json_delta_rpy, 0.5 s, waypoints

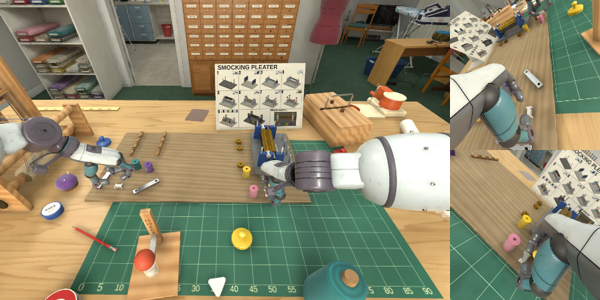R 604 -145 31, 0 0 -100, 97 26 1, 11, tips 24 36 133, 26 79 134, 8 55 81. L 649 378 38, 0 0 -100, -42 91 0, 18, tips 24 -31 133, 25 -85 136, 9 -54 93. Base. Head 0 41. Camera 193 0 584, 75 0 -66, 0 -100 0

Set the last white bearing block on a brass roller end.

{"right": {"position": {"x": 64.3, "y": -19.7, "z": 70.4}, "rotation": {"roll": -0.4, "pitch": 0.3, "yaw": -4.5}, "grip": 0.06, "thumb": {"thumb_x": -0.2, "thumb_y": 2.4, "thumb_z": -1.5}, "index": {"index_x": 0.1, "index_y": -2.4, "index_z": -0.8}, "middle": {"middle_x": 0.0, "middle_y": 0.1, "middle_z": -0.1}}, "left": {"position": {"x": 0.1, "y": 0.2, "z": -0.2}, "thumb": {"thumb_x": 0.1, "thumb_y": 0.5, "thumb_z": -0.5}, "index": {"index_x": 0.0, "index_y": 0.0, "index_z": 0.1}, "middle": {"middle_x": 0.0, "middle_y": 0.0, "middle_z": -0.2}}, "head": {"pan": 0.0, "tilt": 0.1}}
